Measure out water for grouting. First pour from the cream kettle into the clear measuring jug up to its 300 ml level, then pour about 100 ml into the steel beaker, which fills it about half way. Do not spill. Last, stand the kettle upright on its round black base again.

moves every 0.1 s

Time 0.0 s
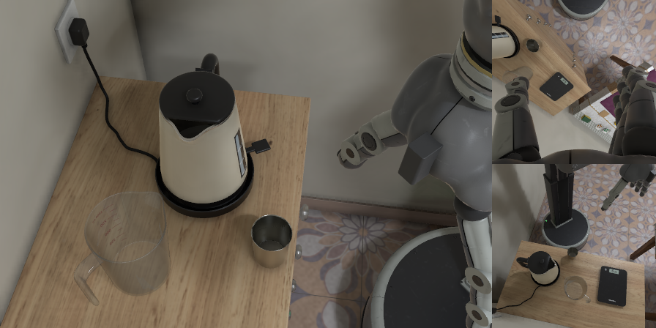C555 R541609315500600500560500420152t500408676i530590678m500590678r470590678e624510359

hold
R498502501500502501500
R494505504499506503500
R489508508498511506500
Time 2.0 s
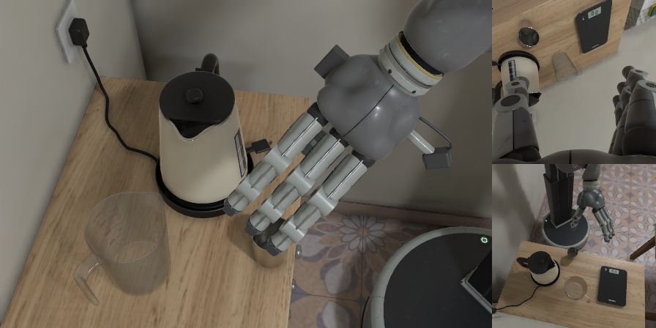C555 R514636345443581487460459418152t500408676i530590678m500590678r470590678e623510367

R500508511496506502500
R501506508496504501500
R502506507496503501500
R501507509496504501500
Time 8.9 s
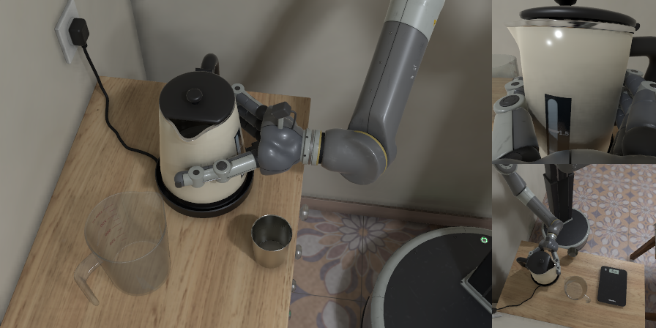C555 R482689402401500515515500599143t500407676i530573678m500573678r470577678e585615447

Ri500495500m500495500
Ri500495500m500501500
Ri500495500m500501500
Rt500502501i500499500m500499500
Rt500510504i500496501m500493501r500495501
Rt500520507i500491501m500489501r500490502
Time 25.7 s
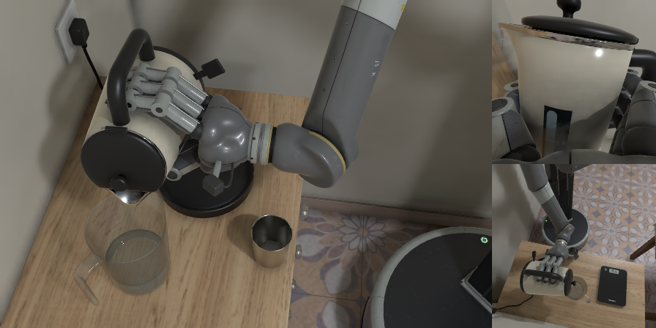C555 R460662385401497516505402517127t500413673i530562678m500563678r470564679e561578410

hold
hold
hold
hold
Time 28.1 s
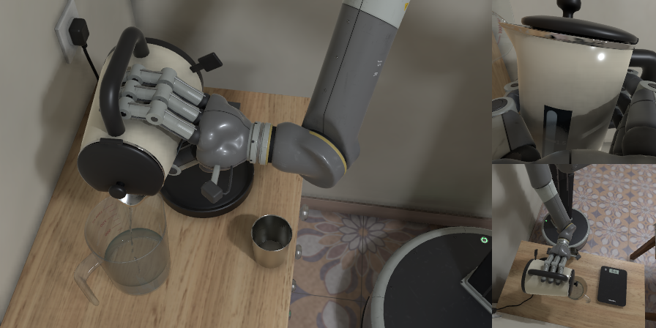C555 R460659382401497515503400501127t500413673i530562678m500563678r470564679e561574405

hold
hold
hold
hold
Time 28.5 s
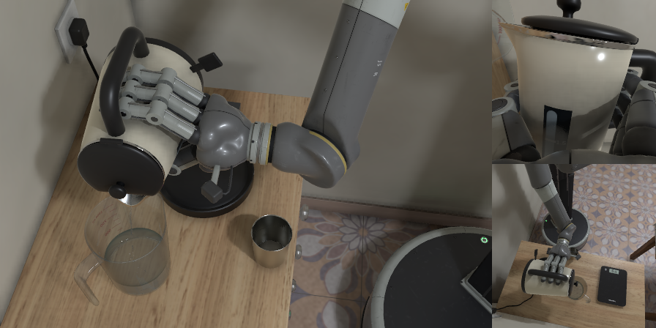C555 R460659382401497515503400501127t500413673i530562678m500563678r470564679e561574405

R501499501500500500500
R501500502498500500500
R502502504495500500500
R502503505493500501500
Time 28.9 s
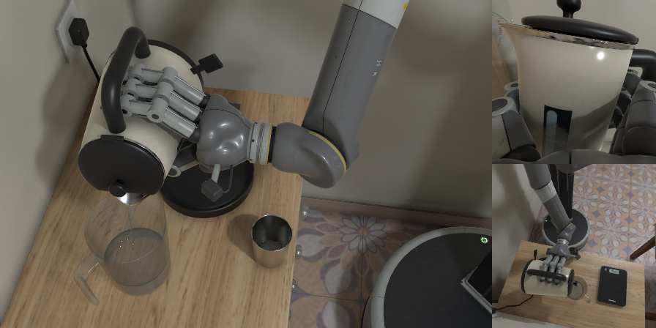C555 R460660383401497516504400507127t500413673i530562678m500563678r470564679e561575407

R502504505494500501500
R501503503496500500500
R501501501498500500500
hold
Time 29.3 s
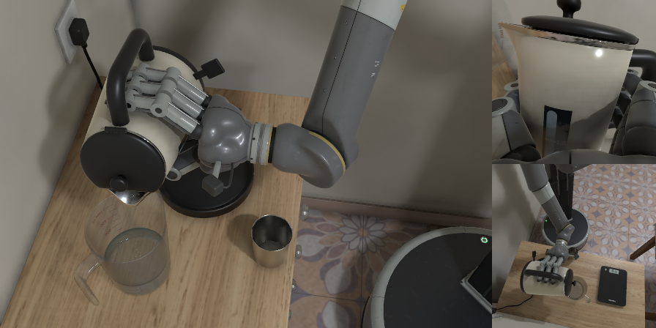C555 R460662385401497516505402517127t500413673i530562678m500563678r470564679e561578409

hold
hold
R501497500
hold
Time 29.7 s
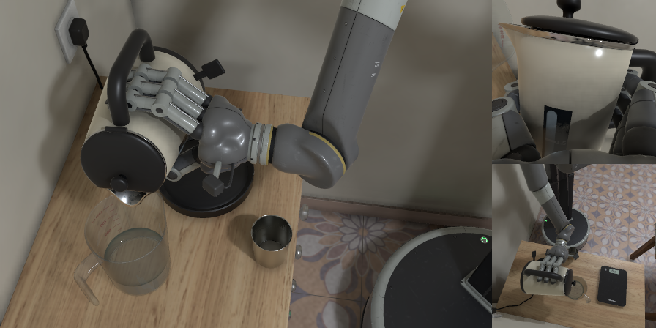C555 R460662385401497516505402517127t500413673i530562678m500563678r470564679e561578410

hold
hold
hold
hold
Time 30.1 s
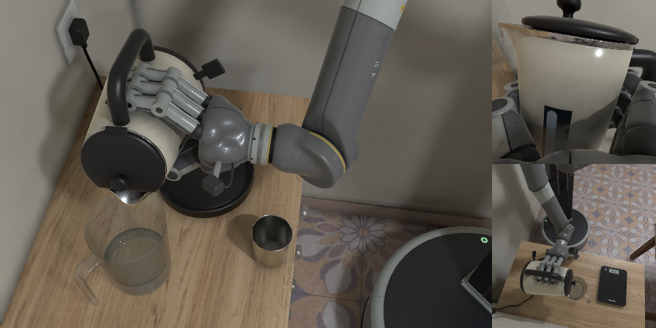C555 R460662385401497516505402517127t500413673i530562678m500563678r470564679e561578410

hold
hold
hold
hold
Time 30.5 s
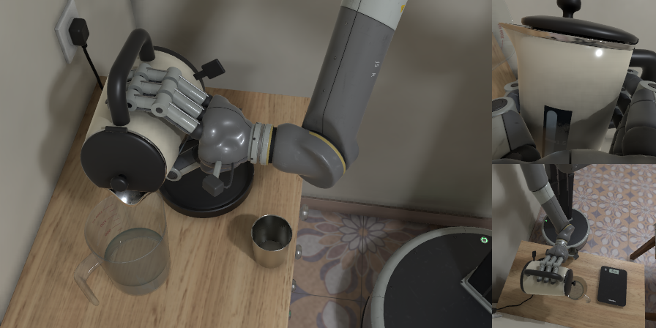C555 R460662385401497516505402517127t500413673i530562678m500563678r470564679e561578410

hold
hold
hold
hold
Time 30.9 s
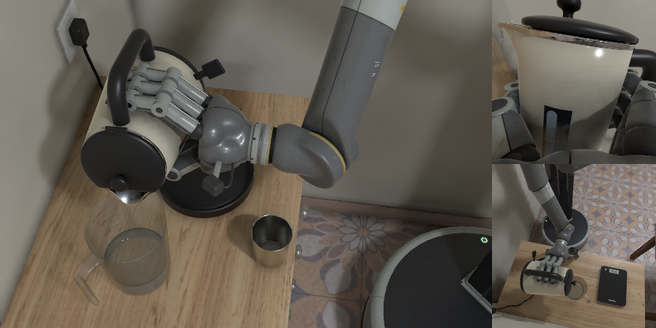C555 R460662385401497516505402517127t500413673i530562678m500563678r470564679e561578410

hold
hold
hold
hold
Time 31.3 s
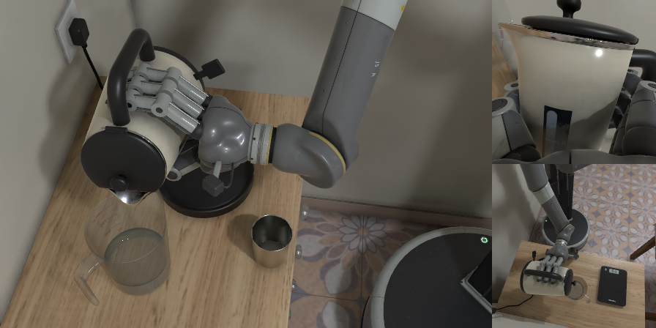C555 R460662385401497516505402517127t500413673i530562678m500563678r470564679e561578410

hold
hold
hold
hold
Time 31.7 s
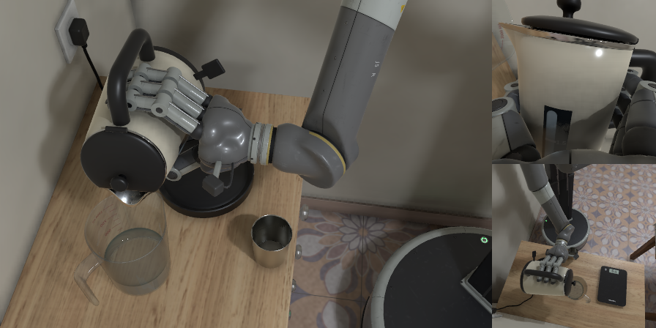C555 R460662385401497516505402517127t500413673i530562678m500563678r470564679e561578410

hold
hold
R506496500
R512494501
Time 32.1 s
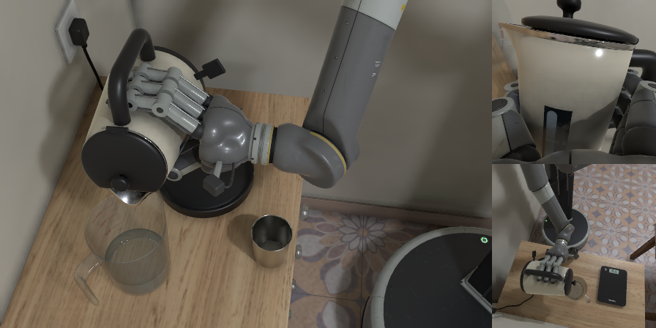C555 R461662385401497516505402517127t500413673i530562678m500563678r470564679e561577410

R519494502
R524495502
R530500501e506505515
R534505502502501501500e505513518
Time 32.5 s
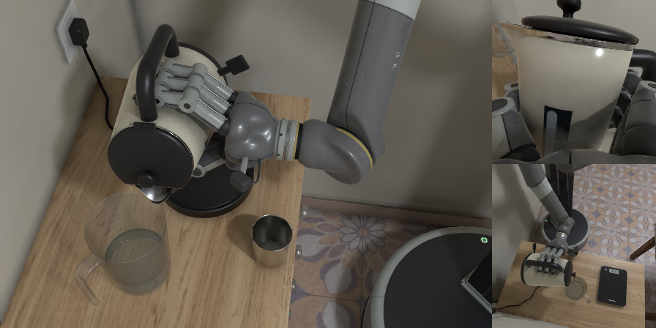C555 R472662386401497516505402517127t500413673i530562678m500563678r470564679e564576415

R536510503e504516516
R536513502e504519515
R536514501e505522517
R536514502502500501500e506526518
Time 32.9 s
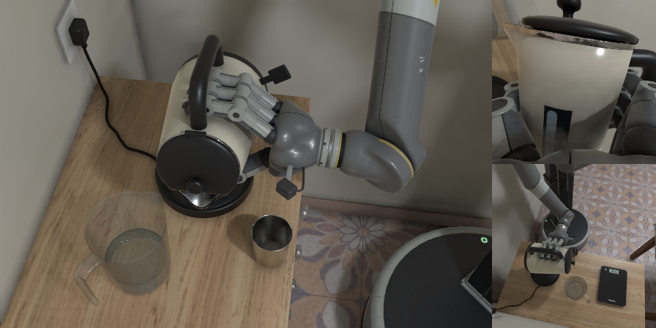C555 R488668387402496517506402516127t500413673i530562678m500563678r470564679e566585423

R535514502e506526516
R535515502e508525517
R534514502e509525516
R532513502501501500500e510526516
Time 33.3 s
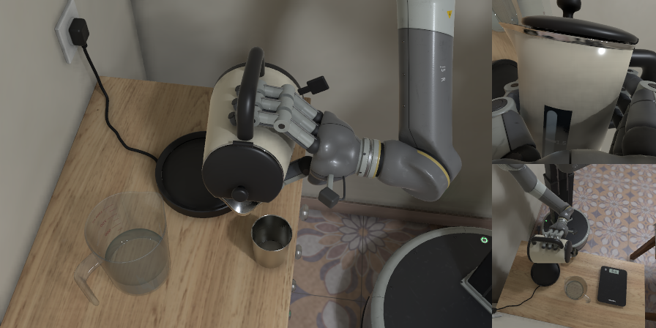C555 R503675388402495517507402516127t500413673i530562678m500563678r470564679e570596432

R527511501
R522509501502500500500
R515505501
R510503500
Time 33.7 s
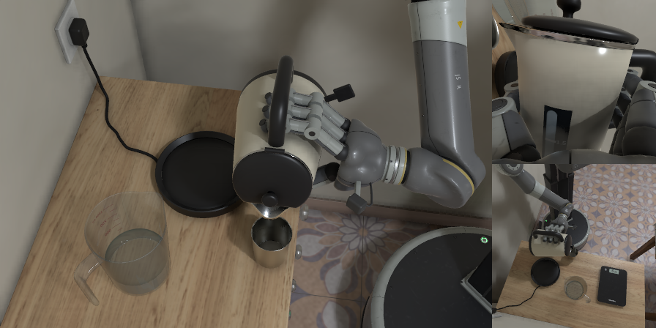C555 R513679388402495518508402516127t500413673i530562678m500563678r470564679e574605437

hold
hold
hold
R501498500
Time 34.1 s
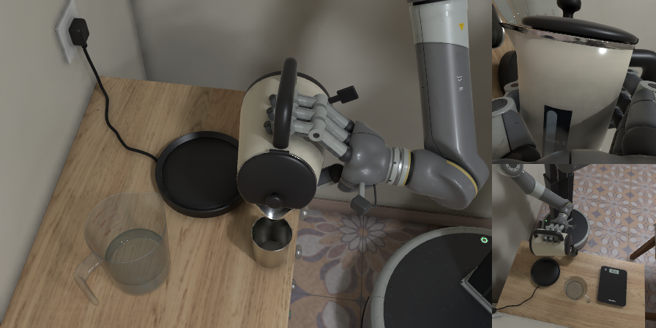C555 R514680388402494518508402516127t500413673i530562678m500563678r470564679e574607437

hold
hold
hold
hold
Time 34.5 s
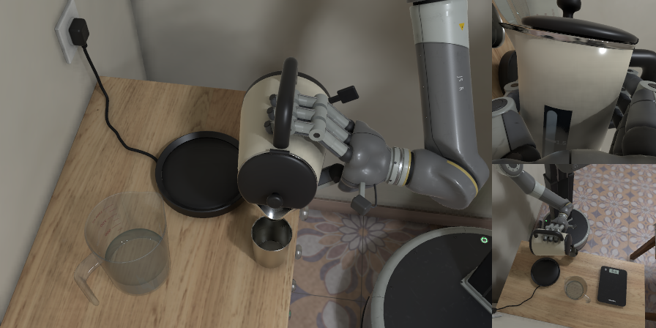C555 R514680389402494518508402516127t500413673i530562678m500563678r470564679e574607438

hold
hold
hold
hold
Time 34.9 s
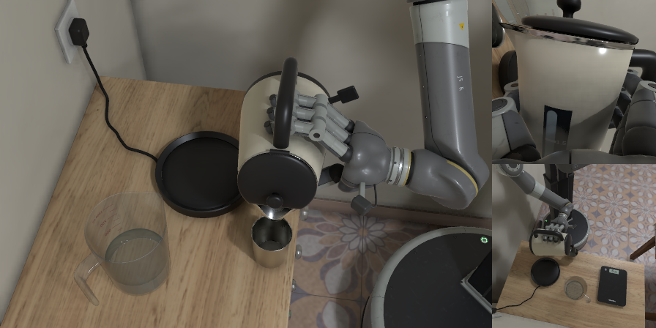C555 R514680389402494518508402516127t500413673i530562678m500563678r470564679e574607438

hold
hold
hold
R500496499504500499500
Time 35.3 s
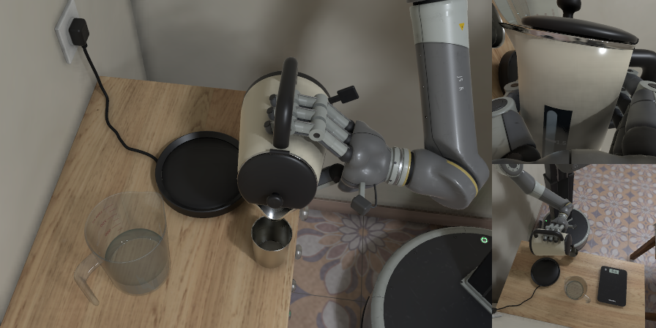C555 R514680389402494518508402516127t500413673i530562678m500563678r470564679e574607438

R500494497506500499500
R500493496507500499500
R500493497507500499500
R499493497507500499500e495493494
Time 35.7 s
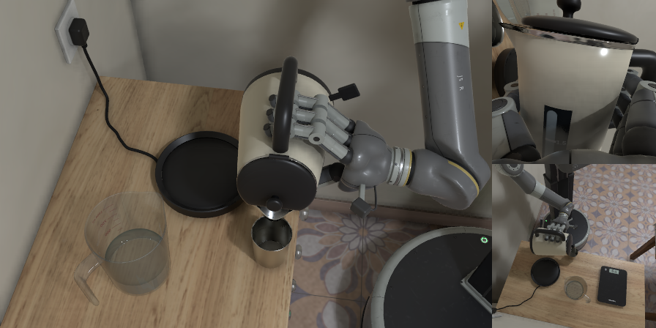C555 R514678387402494517508401508127t500413673i530562678m500563678r470564679e573605436

R500494496507500498500e494493494
R500495496506500498500e495494495
R500495498504500499500
R500496499504500499500
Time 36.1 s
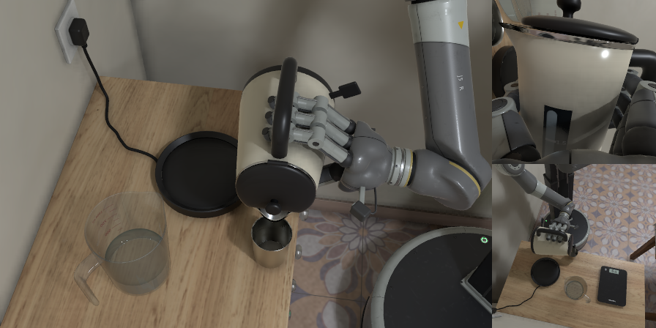C555 R513677386402494517506400502127t500413673i530562678m500563678r470564679e572603435

R500496499504500499500
R500496498504500499500
R501496498504500499500
R501496498504500499500
